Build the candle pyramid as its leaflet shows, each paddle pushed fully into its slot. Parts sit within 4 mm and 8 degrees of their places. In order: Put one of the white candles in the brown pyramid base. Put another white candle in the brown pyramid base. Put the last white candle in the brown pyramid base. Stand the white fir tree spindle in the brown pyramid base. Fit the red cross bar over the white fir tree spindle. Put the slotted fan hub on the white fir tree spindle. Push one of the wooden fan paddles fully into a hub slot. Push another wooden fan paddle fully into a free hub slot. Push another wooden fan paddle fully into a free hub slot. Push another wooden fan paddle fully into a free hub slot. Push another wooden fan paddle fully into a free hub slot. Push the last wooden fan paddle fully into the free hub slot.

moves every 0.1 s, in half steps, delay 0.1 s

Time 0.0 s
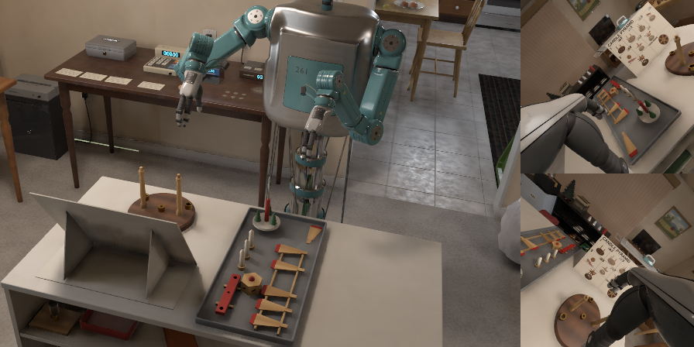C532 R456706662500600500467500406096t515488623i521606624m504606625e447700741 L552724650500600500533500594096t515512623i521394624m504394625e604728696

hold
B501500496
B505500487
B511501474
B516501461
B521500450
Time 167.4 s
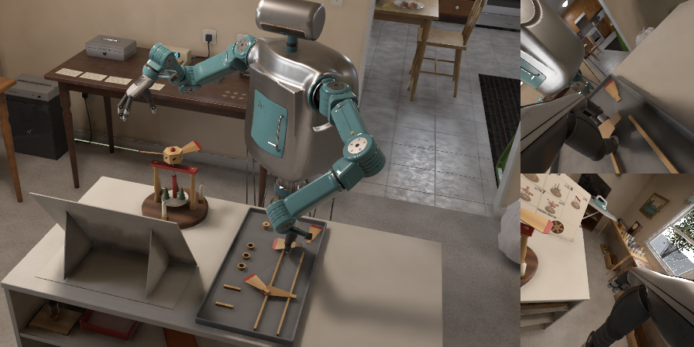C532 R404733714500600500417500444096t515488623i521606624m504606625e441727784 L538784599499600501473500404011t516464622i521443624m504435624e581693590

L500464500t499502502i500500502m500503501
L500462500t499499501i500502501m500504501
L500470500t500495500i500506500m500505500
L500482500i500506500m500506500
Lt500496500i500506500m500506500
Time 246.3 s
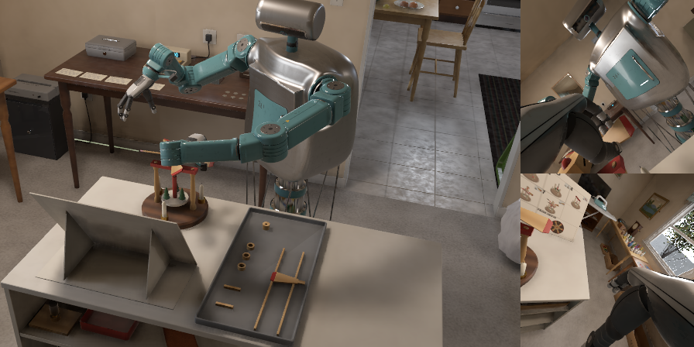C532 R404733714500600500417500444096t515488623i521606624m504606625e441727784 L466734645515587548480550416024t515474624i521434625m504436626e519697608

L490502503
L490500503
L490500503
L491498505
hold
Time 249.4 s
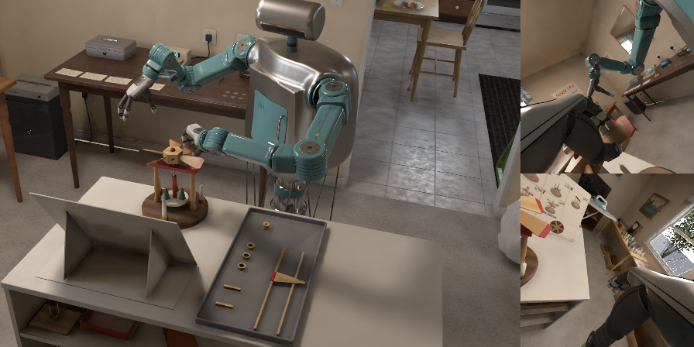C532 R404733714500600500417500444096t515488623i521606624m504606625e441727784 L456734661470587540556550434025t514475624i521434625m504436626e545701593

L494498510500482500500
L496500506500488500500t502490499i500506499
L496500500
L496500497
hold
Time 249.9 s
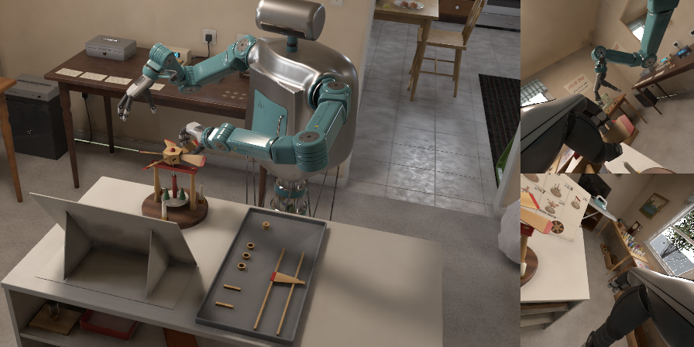C532 R404733714500600500417500444096t515488623i521606624m504606625e441727784 L454734663465586536563550441027t515476625i521433626m504436626e545693592

hold
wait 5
Lt501495499i500504499m500501499
Lt500499500i500501500m500501500
Lt500501500i500499500m500499500
Lt500501500i500498500m500498500
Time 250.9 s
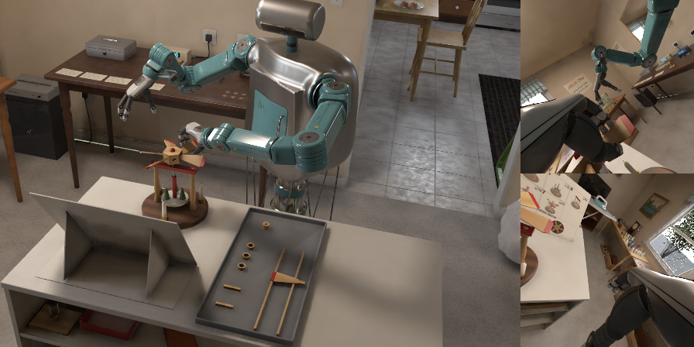C532 R404733714500600500417500444096t515488623i521606624m504606625e441727784 L454734662465586536563550441028t515477625i522432626m504435626e545693592

Lt500502500i500497500m500497500
Lt500503500i500497500m500497500
Lt500507500i500493500m500490500
Li500493499m500490499
Lt500503499
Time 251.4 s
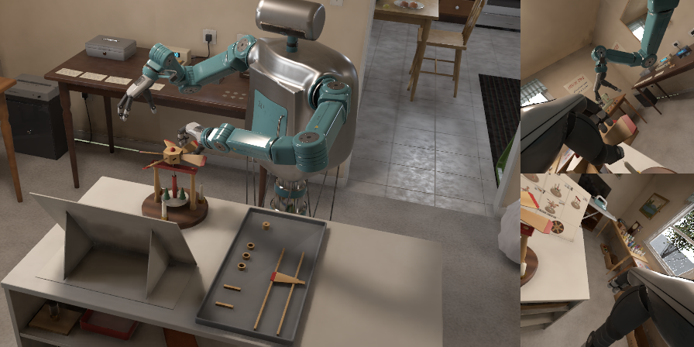C532 R404733714500600500417500444096t515488623i521606624m504606625e441727784 L454734662465586536563550441040t515482625i522426626m504428626e545693592

hold
hold
Li499500500
L503490496e505490497
L510472488e515484494
L514450484497500499500e519466493
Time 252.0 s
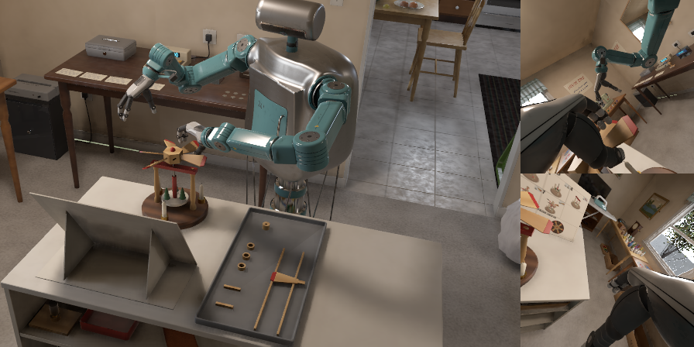C532 R404733714500600500417500444096t515488623i521606624m504606625e441727784 L455733662465586536563550441046t515484624i521423625m504422625e545693592

L513432486494502496500e513446495
L522442477483506493500e516448496
L542468454471516488500e534466492
L559500431470522486500e542494490
L566520423476524488500e553506489
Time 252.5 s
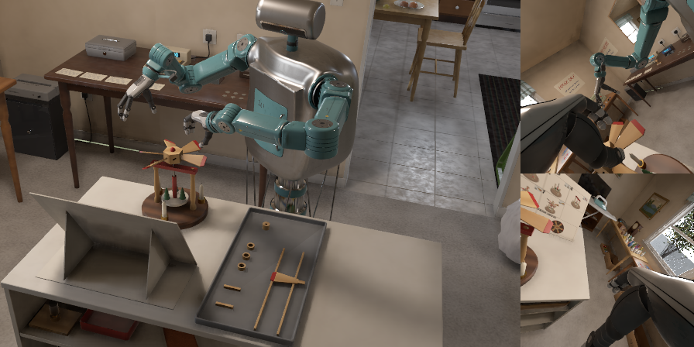C532 R404733715500600500417500444096t515488623i521606624m504606625e441727784 L462721653472593525561537430046t515484624i521423625m504422625e551682590

L566534423481524489500
L564538424485524492500
L564544422487524493500
L562548423489524492500
L562548423489524492500
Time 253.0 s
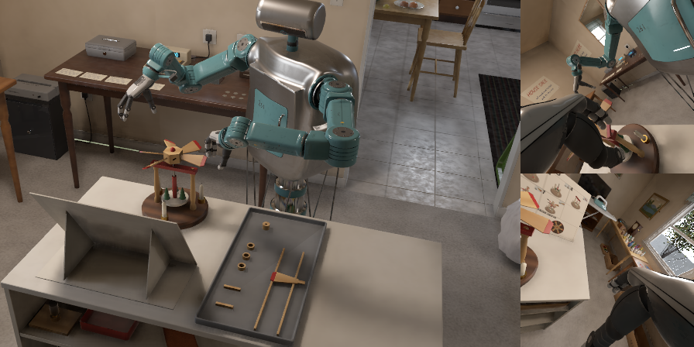C532 R404733714500600500417500444096t515488623i521606624m504606625e441727784 L480730633483597515547521414046t515484624i521423625m504422625e564686588

L562548423490524494500e531508500
L562548423492524493500
L559550422492524493500
L560550424492526493500
L560550424491526496500
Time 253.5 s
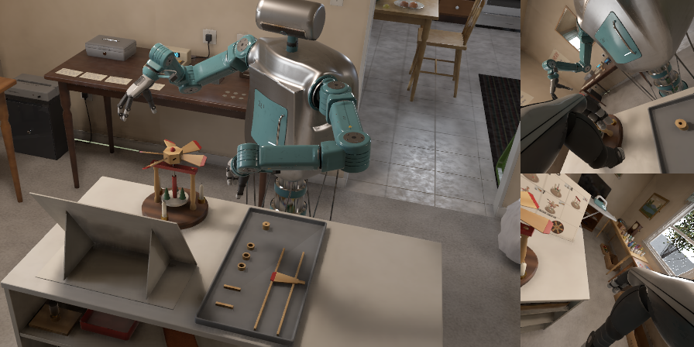C532 R404733714500600500417500444096t515488623i521606624m504606625e441727784 L496743613491599510528512405046t515484624i521423625m504422625e573690588

L560550424491526496500
L559552422493526495500e503506501
L559552422493526495500e497504499
L558550421493526495500
L556550422493528495500
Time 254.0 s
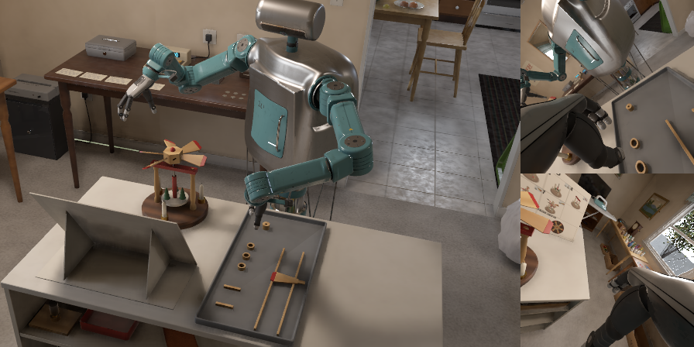C532 R404733714500600500417500444096t515488623i521606624m504606625e441728784 L512756593497600506505506400046t515484624i521423625m504422625e575692589

L556550422494528496500
L557550423494528496500
L556548422494530496500
L549542430495528498500
L539534444497522499500
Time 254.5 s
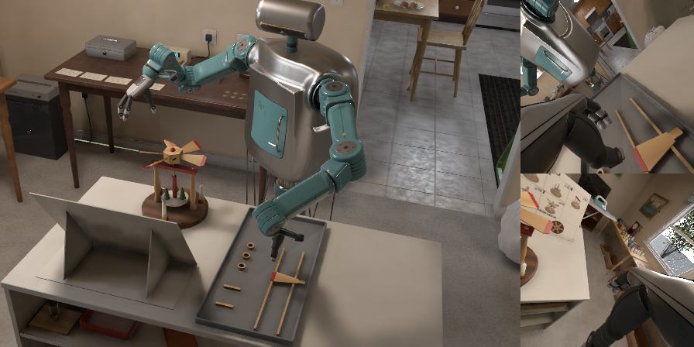C532 R404733714500600500417500444096t515488623i521606624m504606625e440728784 L527768573500600502480502402046t515484624i521423625m504422625e571697589

L525522465497516499500e476504501
L511512483
hold
hold
hold
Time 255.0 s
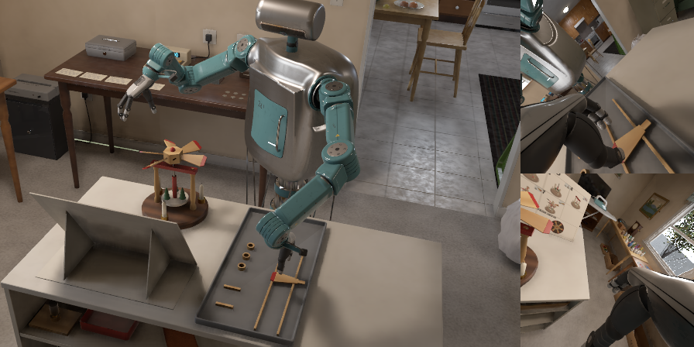C532 R404733714500600500417500444096t515488623i521606624m504606625e441727784 L532772567500600501471501404046t515484624i521423625m504422625e566699589

L499500498
hold
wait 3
L500524500
L499546503
L499552503500502500500
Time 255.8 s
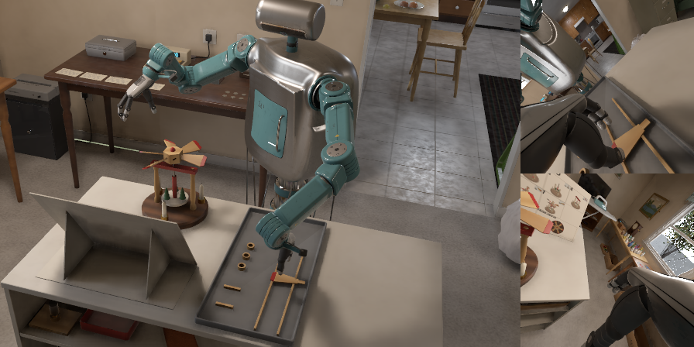C532 R404733714500600500417500444096t515488623i521606624m504606625e441727784 L532773566500600501471501404046t515484624i521423625m504422625e565699589

L498546501
L498536501
L500524500
L500512500
hold
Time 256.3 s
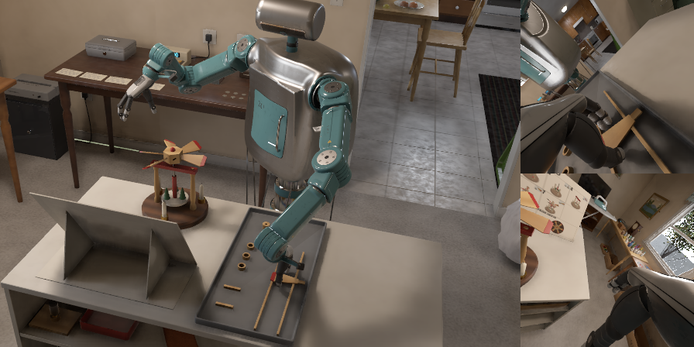C532 R404733714500600500417500444096t515488623i521606624m504606625e441727784 L532784567500600501470501405046t515484624i521423625m504422625e560706591

hold
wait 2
Lt500495500i500504500m500504500
hold
Li500504500m500504500
Lt500497500i500504500m500504500
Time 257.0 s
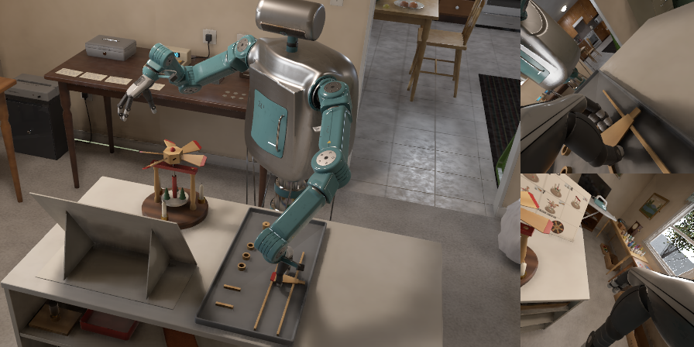C532 R404733714500600500417500444096t515488623i521606624m504606625e441727784 L532785567500600501470501405039t515480624i521426625m504426625e560706591

Lt500497500i500504500m500504500
Lt500497500i500504500m500504500
Lt500501500i500504500m500499500
Li500504500m500499500
Lt500498500i501500500m500501500
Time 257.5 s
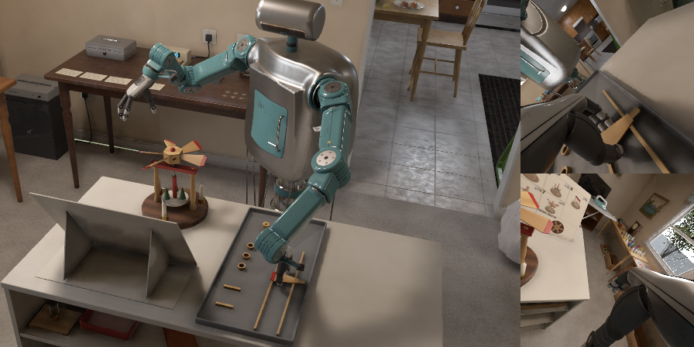C532 R404733714500600500417500444096t515488623i521606624m504606625e441727784 L532785567500600501470501405034t515479624i521431625m504428625e560706591

Lt501492499i500501500m500503500
Lt501488498i500503499m500504499
Lt501491498
Lt500491499i500506499m500505499
hold
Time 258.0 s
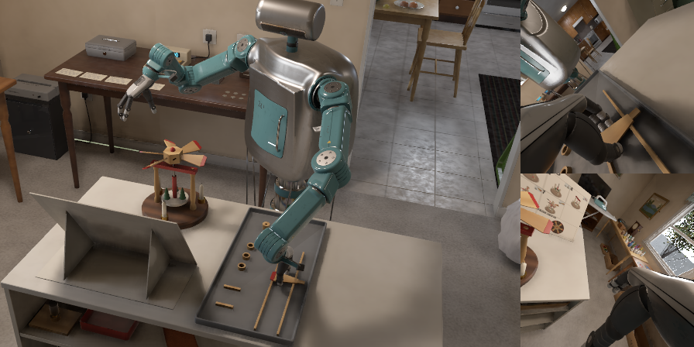C532 R404733714500600500417500444096t515488623i521606624m504606625e441727784 L532785567500600501470501405031t516476624i521431625m504429625e560706591

L500498500
L500492500t500491498
L500484500
L500476500
L499470498
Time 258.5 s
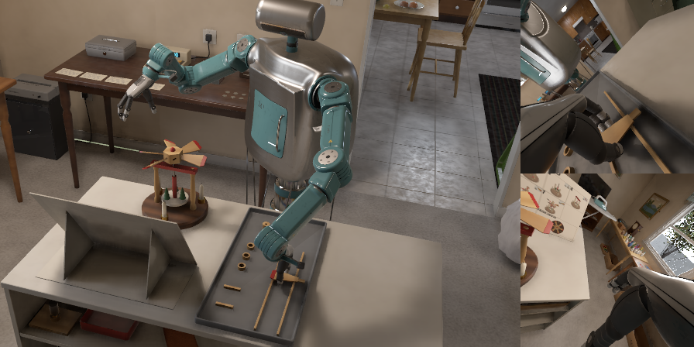C532 R404733714500600500417500444096t515488623i521606624m504606625e441727784 L532782567500600501470501405031t516477624i521432625m504429626e561705591

L500466500
L500468500
L500476500
L500488500
L500494500
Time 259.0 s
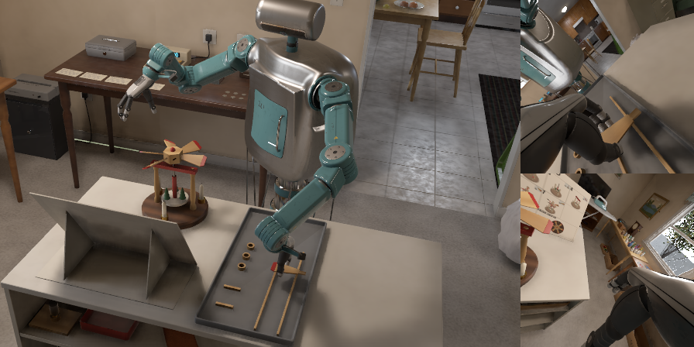C532 R404733714500600500417500444096t515488623i521606624m504606625e441727784 L532775567500600501470501405031t516477624i521432625m504429626e565701590

hold
L500498500
hold
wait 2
L479490515496484500500
L455478534490466498500e522478495
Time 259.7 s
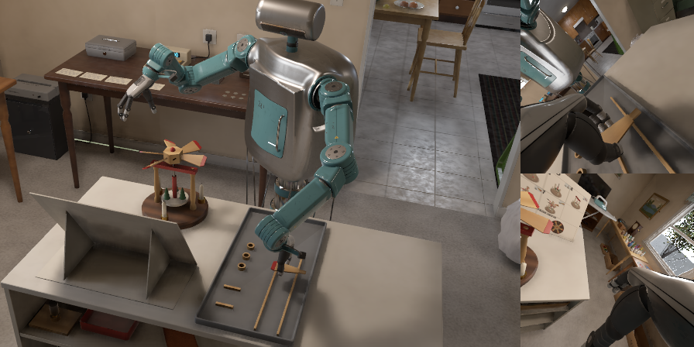C532 R404733714500600500417500444096t515488623i521606624m504606625e441727784 L532774567500600501470501405031t516477624i521432625m504429626e565701590

L433468550487452496500e522472495
L421462561486442494500
L414458564486436494500
L412456565486436494500
L411458564487436493500
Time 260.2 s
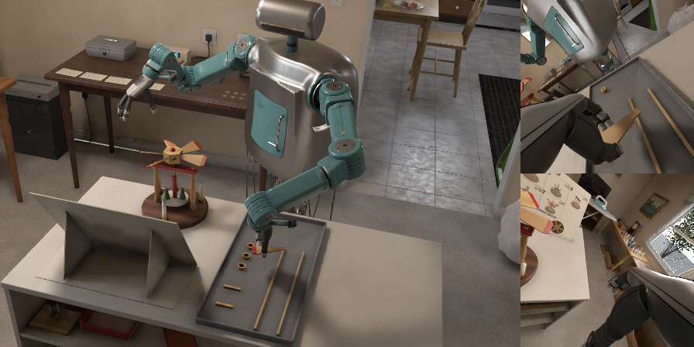C532 R404733714500600500417500444096t515488623i521606624m504606625e441727784 L515766579507599490513489401031t516477624i521432625m504429626e570695589

L411458564486436491500e477476498
L411458564486436491500e463472499
L410458562486434491500e454472501
L410458562488434490500e437472505
L410458562487436489500
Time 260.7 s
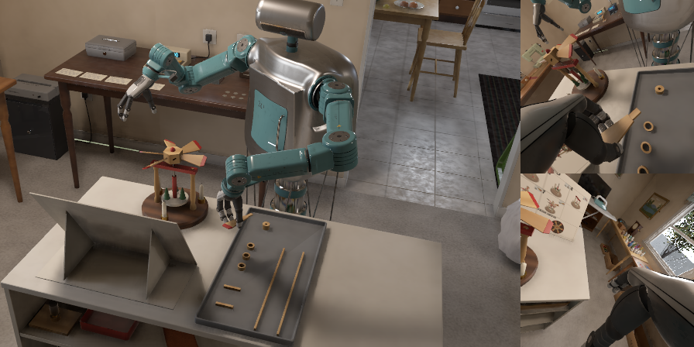C532 R404733714500600500417500444096t515488623i521606624m504606625e441727784 L492755595523596485562474426031t516477624i521432625m504429626e563689588

L410458562489436488500
L410458562489436488500
L410458562491434487500
L412460561491436487500e399460548
L413460558493436486500e400460558
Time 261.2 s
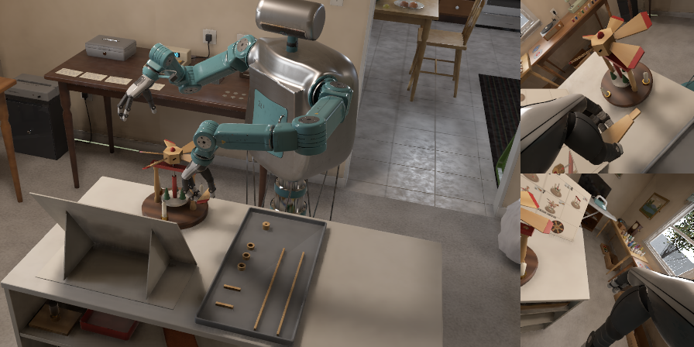C532 R404733714500600500417500444096t515488623i521606624m504606625e441727784 L469744611540591494588459474031t516477624i521432625m504429626e540681594

L418460555493440486500
L435468545494452488500
L452476534496466493500
L475488517498480496500
L489496505
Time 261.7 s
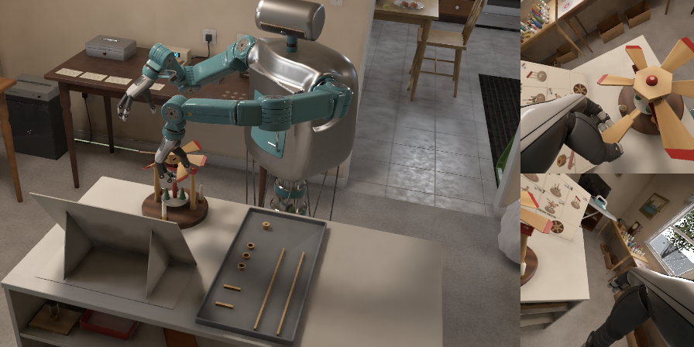C532 R404733715500600500417500444096t515488623i521606624m504606625e440728784 L451735625550586511584449518031t516477624i521432625m504429626e518674609

hold
hold
hold
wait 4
L498498505497498499500
L497498508495496498500
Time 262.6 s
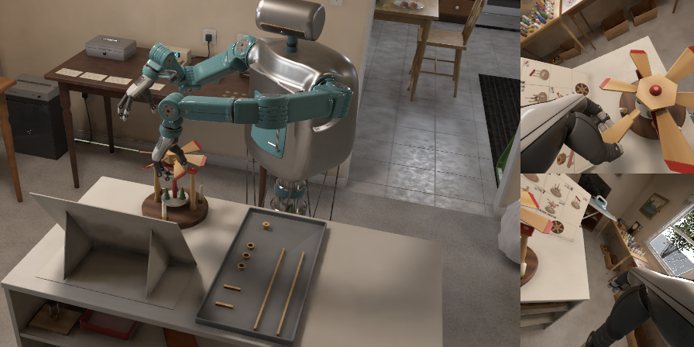C532 R404733714500600500417500444096t515488623i521606624m504606625e441728784 L449735625550586512583449521031t516477624i521432625m504429626e517674610

L497498511
L497500511
L497500511500498500500
L498500510
L498500510
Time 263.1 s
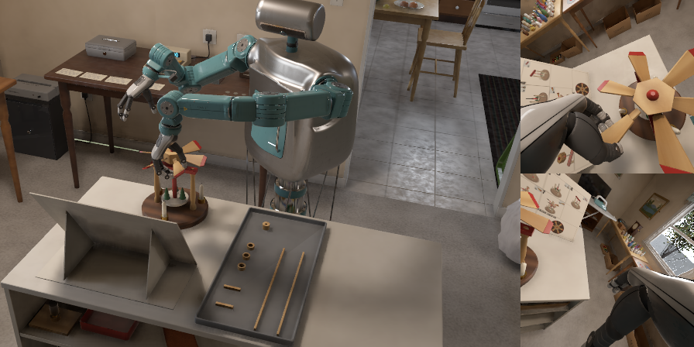C532 R404733714500600500417500444096t515488623i521606624m504606625e440728784 L449734628550586511582448524031t516477624i521432625m504429626e515673612

L498500510
hold
L499500503
hold
hold
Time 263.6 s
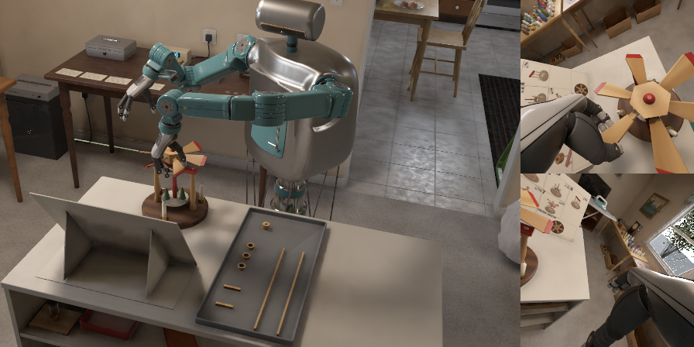C532 R404733714500600500417500444096t515488623i521606624m504606625e440728784 L448734629550586511582448525031t516477624i521432625m504429626e514673613

hold
hold
hold
hold
L498500505
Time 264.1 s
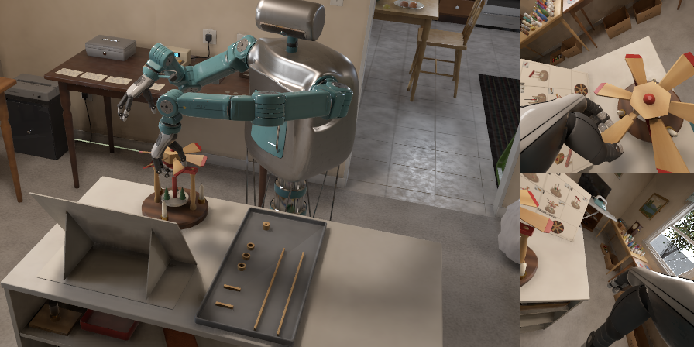C532 R404733714500600500417500444096t515488623i521606624m504606625e440728784 L448734629550586511582448525031t516477624i521432625m504429626e514673613

L497500511
L496500513
L497500511
L497500511t499492498m501505498
L497500511
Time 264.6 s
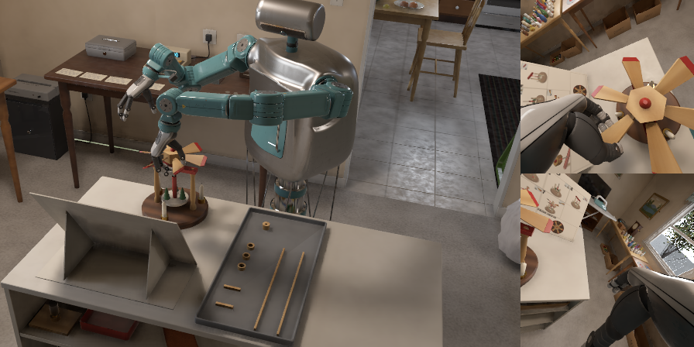C532 R404733714500600500417500444096t515488623i521606624m504606625e440728784 L448734632550586511582448525031t516477624i521432625m504429626e513673614

hold
L499502503
hold
L501500502
hold
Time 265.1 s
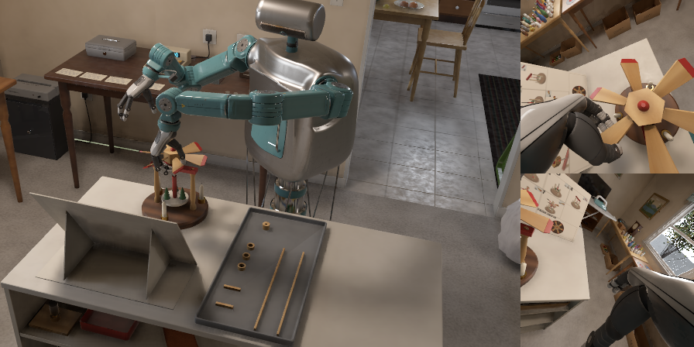C532 R404733714500600500417500444096t515488623i521606624m504606625e440728784 L447735633550586511582448525031t514477624i521433625m505430625e513673614

hold
Lt501491498m500503499
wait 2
Lt501496499i500502499m500502499
Lt500501500i500501500m500501500
Lt500501500i500499500m500499500
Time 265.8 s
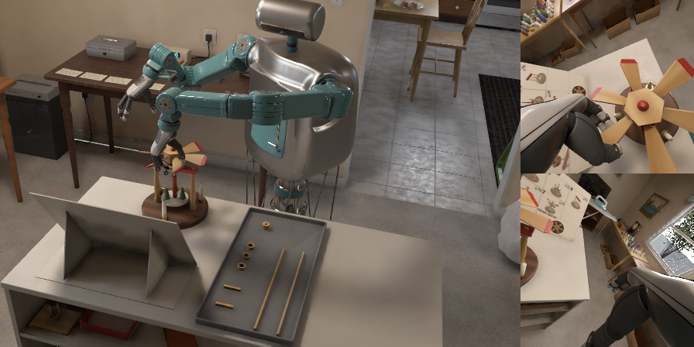C532 R404733714500600500417500444096t515488623i521606624m504606625e440728784 L447734633550586511582448525031t514477624i521432625m504430625e513673614

Lt500501500i500498500m500498500
Lt500502500i500497500m500497500
Lt500503500i500497500m500497500
Lt500504500i500493500m500496500
Lt501503500
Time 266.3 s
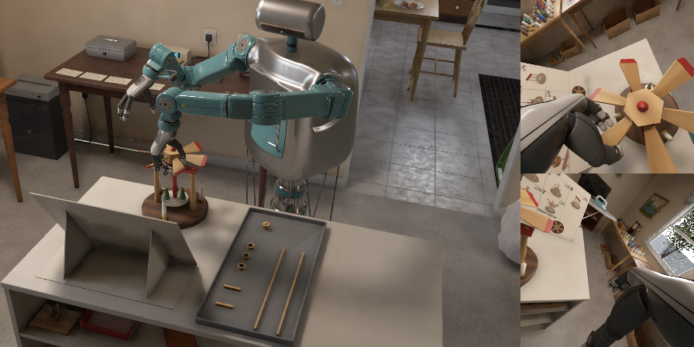C532 R404733714500600500417500444096t515488623i521606624m504606625e440728784 L447734633550586511582448525037t514480624i521429625m504427625e513673614

hold
Lm500499500
L495490498
L485472497
L483450498499500503500e490474516
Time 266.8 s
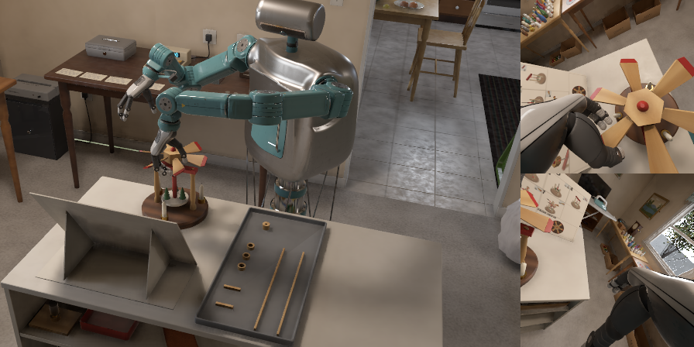C532 R404733714500600500417500444096t515488623i521606624m504606625e440728784 L447734633550586511582448525044t515483624i521424625m504424625e513673615

L492432497498500505500e506460508
L517428494497500513500
L551436490495500525500
L578448485492500533500
L596468482491500536500
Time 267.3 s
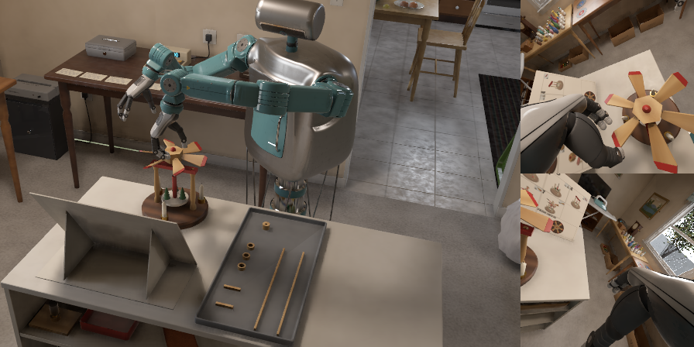C532 R404733715500600500417500444096t515488623i521606624m504606625e441728784 L449719632542591509587458526044t515483624i521423625m504424625e520663611

L605488482493500535500
L610502482493500535500
L606506484492500533500e638514454
L586506487494500528500
L557504493497500520500
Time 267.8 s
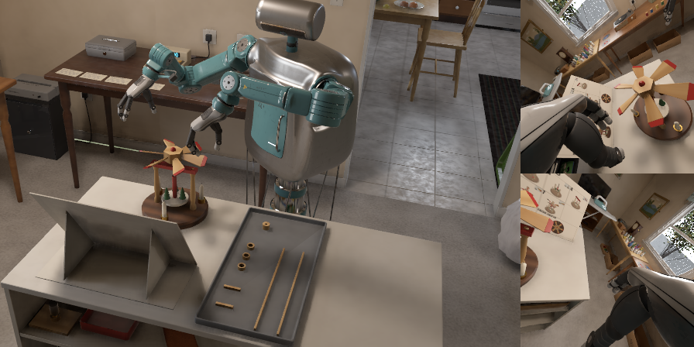C532 R404733714500600500417500444096t515488623i521606624m504606625e441728784 L474715627509600501595491528044t515483624i521423625m504424625e555662594

L528504497
L511502499
hold
hold
L500500500500500500500
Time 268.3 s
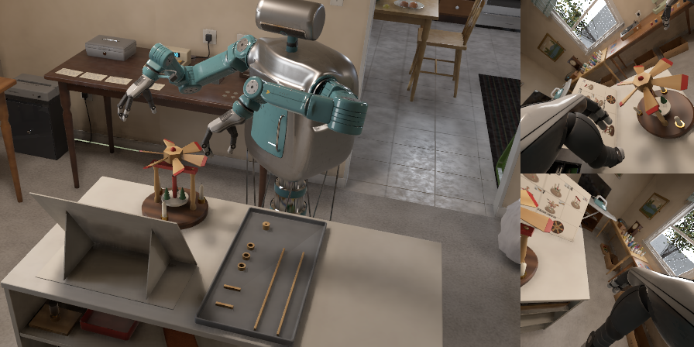C532 R404733714500600500417500444096t515488623i521606624m504606625e441727784 L482716626500600500596500528044t515483624i521423625m504424625e566665591

hold
hold
hold
hold
hold
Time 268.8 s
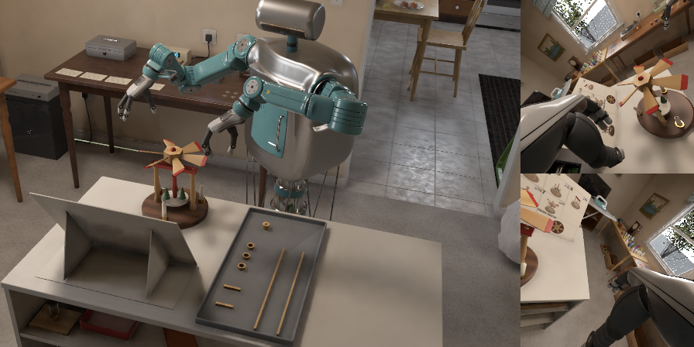C532 R404733714500600500417500444096t515488623i521606624m504606625e441727784 L482716626500600500596500528044t515483624i521423625m504424625e566665591

hold
hold
hold
hold
hold
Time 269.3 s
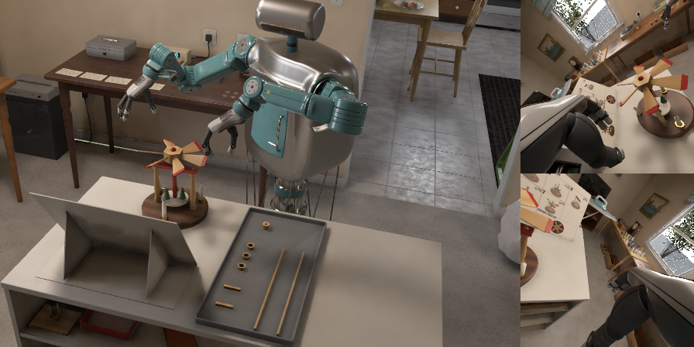C532 R404733714500600500417500444096t515488623i521606624m504606625e441727784 L482716626500600500596500528044t515483624i521423625m504424625e566665591

done
